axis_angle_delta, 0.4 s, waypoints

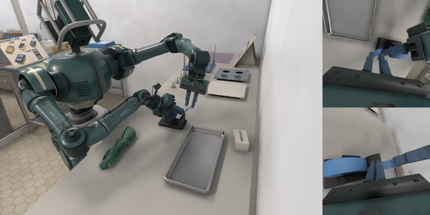R 458 203 964, 40 75 -53, 65 17 74, 4. L 501 215 1009, -18 -5 -98, -95 -26 18, 18. Base. Camera 933 -485 1440, -57 67 -48, 77 63 -5

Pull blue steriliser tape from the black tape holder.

right position: 0.0 0.0 0.0; gripper: 0.7
left position: 0.6 0.2 0.6; rotation: 0.26 -0.97 0.00 3.8
